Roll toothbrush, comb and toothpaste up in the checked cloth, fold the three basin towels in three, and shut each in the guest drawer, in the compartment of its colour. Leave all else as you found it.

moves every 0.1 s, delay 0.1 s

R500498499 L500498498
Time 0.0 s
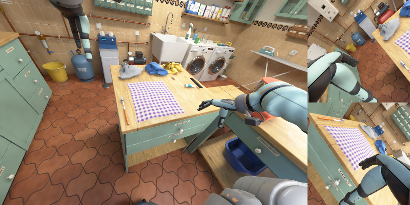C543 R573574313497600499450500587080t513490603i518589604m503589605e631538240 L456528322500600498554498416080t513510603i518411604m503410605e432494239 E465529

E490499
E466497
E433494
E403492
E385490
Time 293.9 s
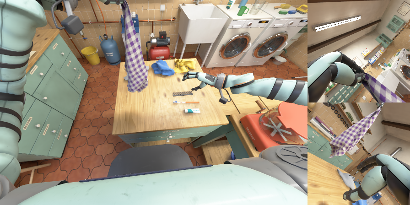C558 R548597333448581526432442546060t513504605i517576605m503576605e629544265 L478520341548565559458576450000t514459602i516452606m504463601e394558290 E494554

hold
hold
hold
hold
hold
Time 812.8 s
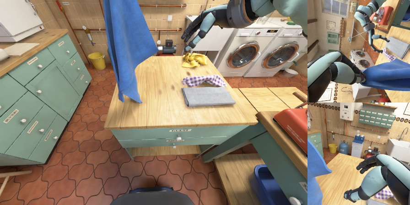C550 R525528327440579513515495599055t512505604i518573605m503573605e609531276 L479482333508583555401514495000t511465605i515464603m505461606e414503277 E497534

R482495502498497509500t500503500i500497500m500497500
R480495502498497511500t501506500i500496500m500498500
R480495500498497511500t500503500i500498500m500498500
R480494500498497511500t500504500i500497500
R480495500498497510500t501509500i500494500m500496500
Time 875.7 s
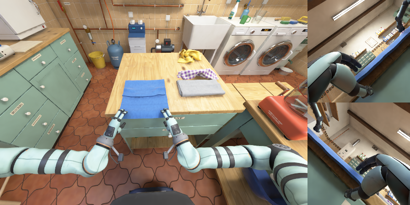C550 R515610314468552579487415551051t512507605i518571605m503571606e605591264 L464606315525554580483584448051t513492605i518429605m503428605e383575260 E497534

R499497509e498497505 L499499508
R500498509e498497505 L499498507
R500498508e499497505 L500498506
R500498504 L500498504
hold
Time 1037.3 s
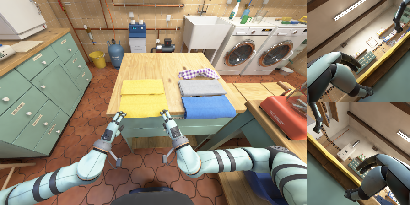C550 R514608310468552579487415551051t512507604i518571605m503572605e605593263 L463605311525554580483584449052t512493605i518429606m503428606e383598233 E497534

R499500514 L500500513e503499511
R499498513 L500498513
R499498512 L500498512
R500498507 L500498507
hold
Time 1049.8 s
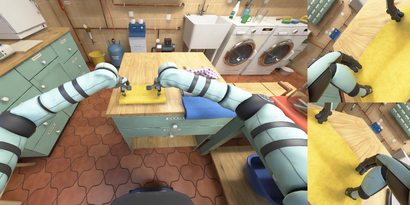C550 R509599348496600504488496599045t513511604i518568605m503568605e579563294 L461598351499600503490503401045t513489604i518432605m503431605e402566281 E497534

R502499480m500501501 L501498479
R503499479t500498501 L501498479
R503499479 L501498480t500501500
R502499479t500497500 L501498480
R501499479 L501498480
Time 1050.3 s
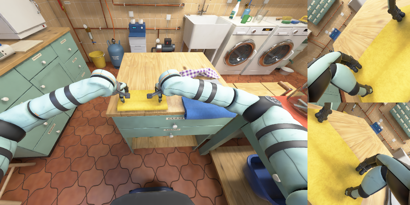C550 R509599337496600504488496599045t513511605i518569605m503569606e584563292 L462598341499600503490503401046t513490605i518432605m503431605e398566278 E497534

R501499479 L501498481
R502498480 L502497482
R501490489m500500499 L502490489
R500482498t500497499 L501483497
R500486501t500499499 L500487500
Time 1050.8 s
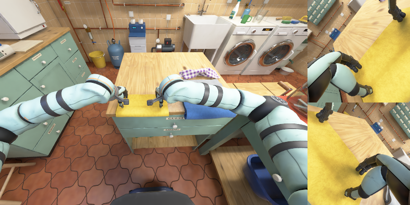C550 R510596329496600503488496599047t513509605i518568605m503569605e587562291 L462595333499600503490503401046t513490605i518432605m503431605e394565277 E497534

Rt500501500
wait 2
Rt500501500 L501498499
hold
R500499500 L501498500
hold
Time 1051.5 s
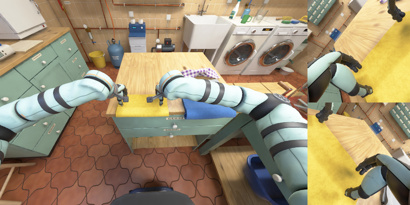C550 R510594330496600503488496599046t513510605i518568605m503569605e586560292 L462593333499600502490502401046t513490605i518432605m503431605e395563277 E497534

L500499500
hold
hold
B501500500
B508496499
B520491499
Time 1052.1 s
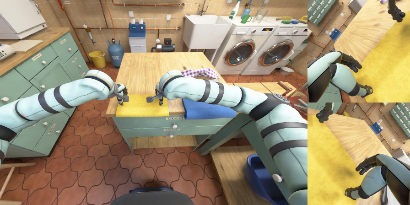C550 R510594330496600503488496599046t513510605i518568605m503569605e586560292 L462593333499600502490502401046t513490605i518432605m503431605e395563277 E497534

B528487499
B527487498
B517492499
hold
hold
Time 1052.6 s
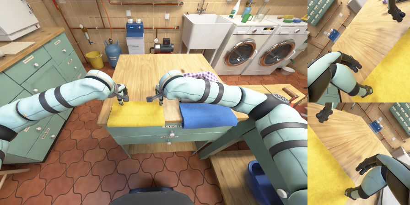C551 R509595329496600502488498599046t513510605i518568605m503569605e585560289 L462594332499600501490501401046t513491605i518432605m503431605e394562274 E497534

hold
hold
R501503504500500500500
R501500502
hold
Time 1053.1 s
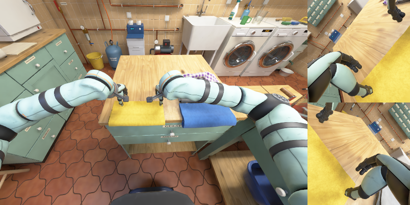C550 R510594330496600503488496599046t513510605i518568605m503569605e586560292 L462594334499600502490502401046t513491605i518432605m503431605e395563277 E497534

hold
hold
R503497501t500499500i500501500m500501500 L500498499i500499500
R514491510500501500500t500498500i500502500m500502500 L500495499
R525484518500502500500t500497500i500503500m500503500 L499491499t500501500m500499500
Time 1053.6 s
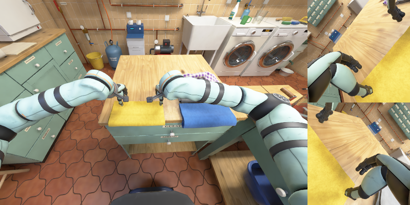C550 R510594330496600504488496599046t513510605i518569605m503569605e587560292 L462593333499600502490502401046t513491605i518431605m503431605e395563277 E497534

R530482522500503500500t500496500i500504500m500504500 L498489499i500499500
R531483523500503500500t500497500m500502500 L498489499i500499500m500498500
R531483524500503500500t500495500i500504500m500504500 L497489499t500501500
R532484523500503500500t500497500i500502500m500502500 L497489499i500499500
R532490524t500496500i500504500m500504500 L498492499i500499500
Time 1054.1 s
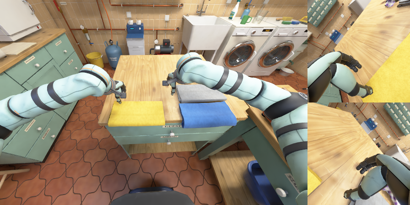C550 R526585342496600503493497600054t513506605i518573605m503573605e595555288 L461588333499600502490502401048t513491605i518430605m503430605e394560277 E497534

R531497526500501500500 L498494499t500501500
R529499527500502500500t500497500i500503500m500503501 L499495499i500499500
R528499527500502500500i500502500m500503500 L499496499t500501500m500499500
R529500526500502500500t500498500m500502500 L499496499
R530500526t500498500i500502500m500502500 L499495499t500501500i500499500
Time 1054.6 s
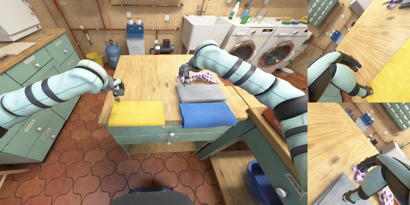C550 R543583357496600502496498600063t513501605i518577605m503577605e599554286 L460586333499600502490502401050t513492605i518429605m503429605e393558277 E497534

R532500525500502499500 L499495499
R532500524t500498500i500502500m500502500 L498495499t500501500m500499500
R531499525500501500500 L498496499
R530498526500502500500t500498500i500502500m500502500 L499496499t500501500i500499500
R529497527 L499496499
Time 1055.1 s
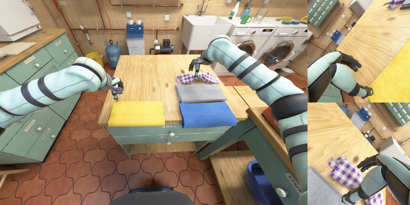C550 R561584372496600501499499600069t513499605i518580605m503580605e598554287 L459584333499600502490502401052t512493605i518428605m503428605e392557277 E497534

R527498524500502499500 L498496498
R516499513
R504498503
L500498498
hold
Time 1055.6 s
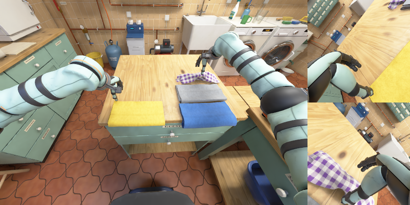C550 R572584382496600500501500600071t512497605i518581605m503581605e591552290 L458583333499600502490502401053t512493605i518428605m503428605e392556276 E497534

hold
hold
L499499499
R499498498 L499499499
hold
hold
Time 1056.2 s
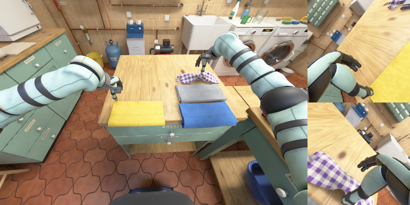C550 R572584382497600500501500600071t512497605i518581605m503581605e591553290 L458583333499600502490502401053t512493605i518428605m503428605e392556276 E497534

R501508501
R502517504
R502520505
R502520505
R500517502
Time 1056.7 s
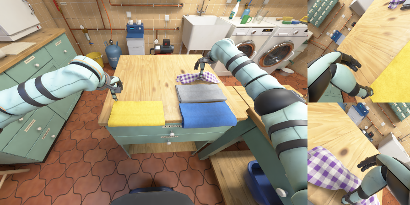C550 R573592384497600500501500600071t512497605i518581605m503581605e589555291 L458583333499600502490502401053t512493605i518428605m503428605e392556276 E497534

R499513499
R499512497
R500511497
R500506498
hold
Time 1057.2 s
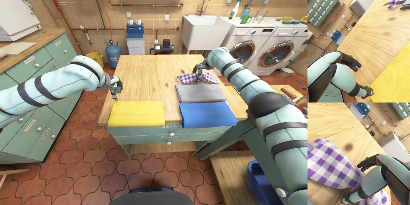C550 R573600385497600500501500600071t512497605i518581605m503581605e587559292 L458583333499600502490502401053t512493605i518428605m503428605e392556276 E497534

hold
Rt500502500i500497500m500497500
Rt500505500i500495500m500495500
hold
Rt500502500i499500500m501500500
Rt500504500i499497500m500498500
Rt500501500i500499500m500499500
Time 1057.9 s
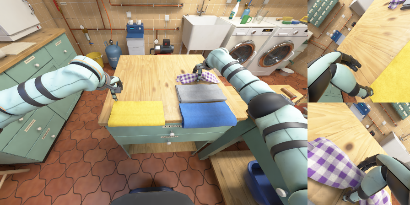C550 R573600385497600500501500600063t513502605i518577605m504577605e587559291 L458583333499600502490502401053t512493605i518428605m503428605e392556276 E497534

Rt500504500i500496500m500498500
Rt500500499i501500500
Rt500502500i500497500m500497500
Rt500504500i500495500m500495500
Rt500505500m500495500
Rt500502500i500499500m500499500
Rt500507500i500496500m500498500
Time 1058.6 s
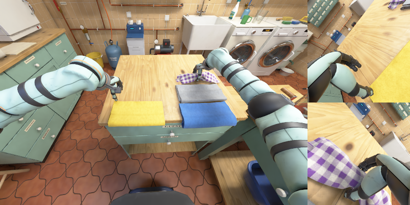C550 R573600385497600500501500600051t513508604i518570605m504571605e587559292 L458583333499600502490502401053t512493605i518428605m503428605e392556276 E497534

Rt500502500i500498500m500499500
Rt500507500i500495500m500497500
Rt500511499i500492499m500494499
Rt500511499i500492499
Rt501513498i500490499m500493499
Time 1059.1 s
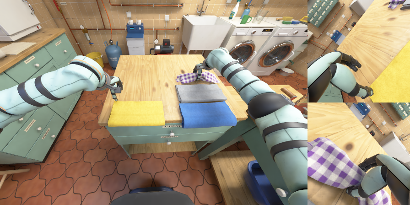C550 R573600385497600500501500600037t513516604i518565605m504567605e587559291 L458583333499600502490502401053t512493605i518428605m503428605e392556276 E497534

Rm500494499
Rt500504499i500494499m500497500
Rt500501500i500497500m500497500
Ri500497500
hold
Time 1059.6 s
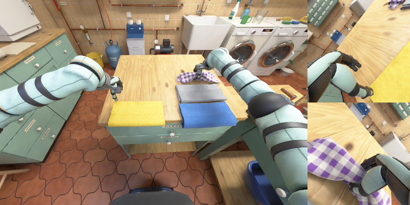C550 R573600385497600500501500600024t513523603i518558605m504561604e587559291 L458583333499600502490502401053t512493605i518428605m503428605e392556276 E497534

Rt500502500i500497500m500498500
Rt500503500i500497500
Rt500504499i500497499m500498500
Rt500504499i500496499m500498500
Rt500505499i500496499m500497500
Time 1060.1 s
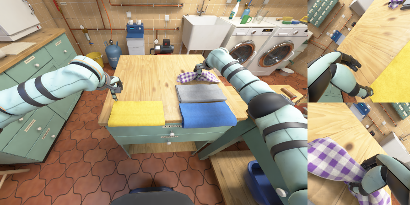C550 R573600385497600500501500600021t513524603i518557605m504558604e587559292 L458583333499600502490502401053t512493605i518428605m503428605e392556276 E497534

hold
Ri499496499
Rt500505499i499496499m500498500
Ri499495499
Rt501505499
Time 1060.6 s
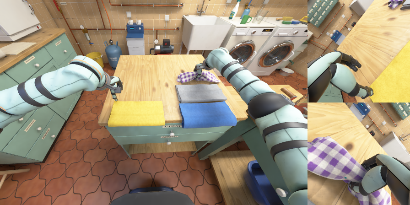C550 R573600385497600500501500600017t513526603i517555604m504556604e587559292 L458583333499600502490502401053t512493605i518428605m503428605e392556276 E497534

Rt501506499m500498500
Ri500495499
Rt501507498
Rt501508498i500494499m500497499
hold
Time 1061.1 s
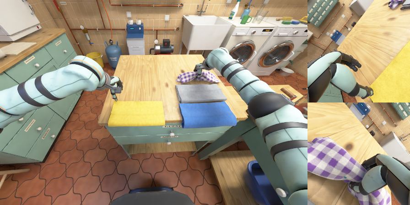C550 R573600385497600500501500600016t513526603i517554605m504555605e587559292 L458583333499600502490502401053t512493605i518428605m503428605e392556276 E497534

Rt501508498i500493499
Rm500497499
Rt501509497i500493498
Rt501510497m500496499
Rt501512497i500492498
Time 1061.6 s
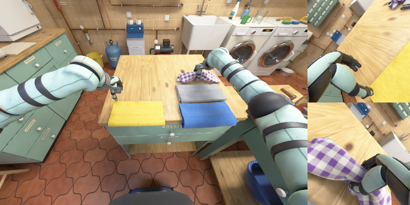C550 R573600385497600500501500600016t513526604i518554605m504555605e587559292 L458583333499600502490502401053t512493605i518428605m503428605e392556276 E497534

Rt501513496i500491497m500496499
hold
hold
Rm500496499
hold
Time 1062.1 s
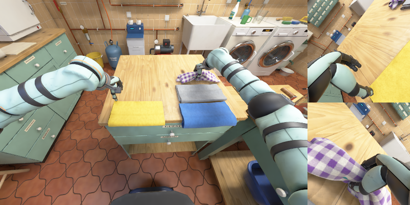C550 R573600385497600500501500600015t513526604i518553605m504554605e587559292 L458583333499600502490502401053t512493605i518428605m503428605e392556276 E497534

hold
R500495497
R500491497
R500489497
R499488497
R499488497
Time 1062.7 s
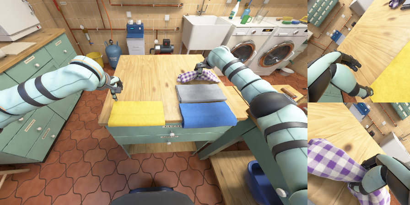C550 R573598384497600500501500600014t512526604i518553605m504554605e588558291 L458583333499600502490502401053t512493605i518428605m503428605e392556276 E497534

R500487496
R499483495
R498479494
R497478493
R498478493
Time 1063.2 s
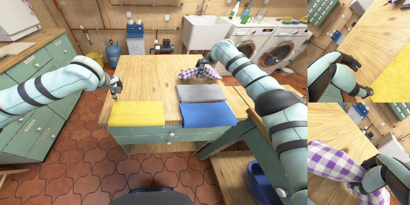C550 R572590383497600500501500600014t512526604i518553605m504554605e590556291 L458583333499600502490502401053t512493605i518428605m503428605e392556276 E497534

R499477493
R499478494
R500486496
hold
hold
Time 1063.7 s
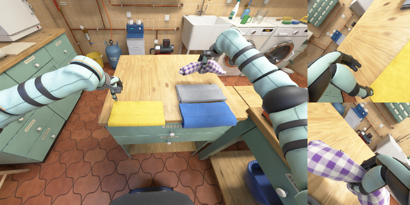C550 R572580381497600500501500600014t512526604i518553605m504554605e592552290 L458583333499600502490502401053t512493605i518428605m503428605e392556276 E497534

hold
hold
hold
hold
hold
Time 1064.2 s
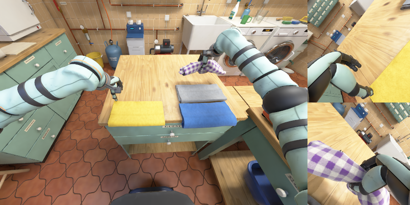C550 R572580381497600500501500600014t512526604i518553605m504554605e592552290 L458583333499600502490502401053t512493605i518428605m503428605e392556276 E497534

hold
hold
hold
hold
hold
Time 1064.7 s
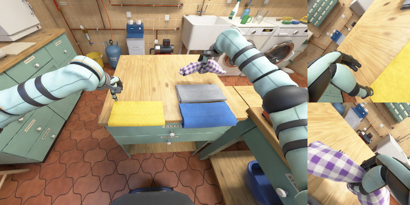C550 R572580381497600500501500600014t512526604i518553605m504554605e592552290 L458583333499600502490502401053t512493605i518428605m503428605e392556276 E497534

hold
hold
hold
hold
hold
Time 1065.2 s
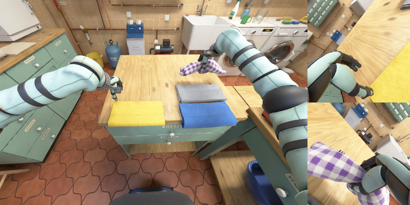C550 R572580381497600500501500600014t512526604i518553605m504554605e592552290 L458583333499600502490502401053t512493605i518428605m503428605e392556276 E497534

R489494497
R478490496e491494504
R474488495
R473488495
R473492496
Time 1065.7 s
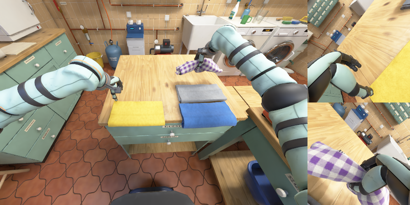C550 R564577380497600500501500600014t512526604i518553605m504554605e590550291 L458583333499600502490502401053t512493605i518428605m503428605e392556276 E497534

R472496496
R472497496
R471497496
R472497496
R474497496
